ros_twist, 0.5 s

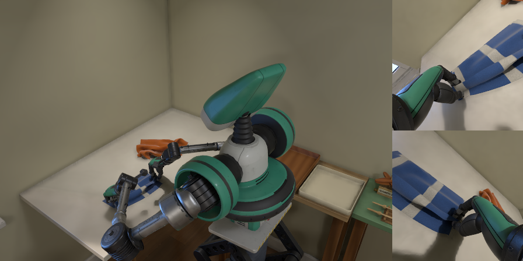R 526 -78 18, 1 0 -100, 100 -1 1, 3, tips 15 38 124, 23 53 125, 6 58 124, -10 43 56, -22 42 51. L 533 156 18, 1 -1 -100, -100 4 -1, 3, tips 15 -36 126, 23 -54 126, 7 -56 126, -10 -41 57, -21 -40 52. Base. Camera -424 848 1072, 52 -68 -51, -79 -61 0

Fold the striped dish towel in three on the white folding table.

right_twist: {linear: {x: 0.001, y: 0.000, z: 0.016}, angular: {x: -0.01, y: -0.02, z: 0.00}}
right_gripper: {position: 0.000}
right_thumb: {thumb_x: 0.000, thumb_y: 0.000, thumb_z: 0.000}
right_index: {index_x: 0.000, index_y: 0.000, index_z: 0.000}
right_middle: {middle_x: 0.000, middle_y: 0.000, middle_z: 0.000}
right_ring: {ring_x: 0.000, ring_y: 0.000, ring_z: 0.000}
right_little: {little_x: 0.000, little_y: 0.000, little_z: 0.000}
left_twist: {linear: {x: 0.003, y: 0.000, z: 0.015}, angular: {x: 0.00, y: 0.00, z: 0.00}}
left_gripper: {position: 0.000}
left_thumb: {thumb_x: 0.000, thumb_y: -0.003, thumb_z: -0.002}
left_index: {index_x: 0.000, index_y: 0.000, index_z: 0.000}
left_middle: {middle_x: 0.000, middle_y: 0.000, middle_z: 0.000}
left_ring: {ring_x: -0.001, ring_y: -0.006, ring_z: -0.003}
left_little: {little_x: -0.001, little_y: -0.002, little_z: -0.002}
cmd_vel: {linear: {x: 0.000, y: 0.000}, angular: {z: 0.000}}
